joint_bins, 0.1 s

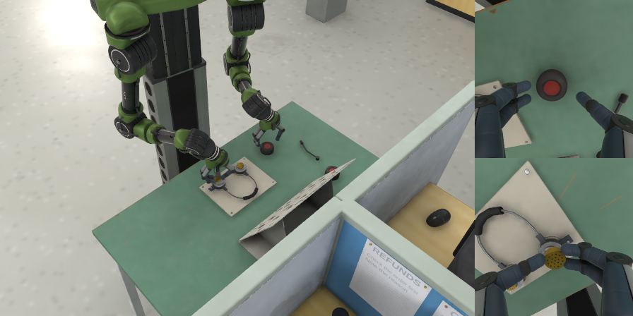R joints -23 -20 130 27 -81 137, 331 -62 916, 1 -1 -100, -37 -93 0, 21, tips 0 -20 129, 12 17 131, -12 20 131. L joints -20 -33 136 -41 -107 -92, 253 233 905, 0 0 -100, 18 98 0, 68, tips 0 43 143, 12 -42 144, -12 -42 144. Torso joints 677. Base. Camera 1346 -614 2307, -57 36 -74, 53 85 0

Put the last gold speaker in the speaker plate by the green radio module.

128 127 126 128 131 127 13 128 128 128 128 127 127 128 127 128 128 128 128 128 128 128 138 128 128 128 128 128 128 128 128 128 128 128 128 128
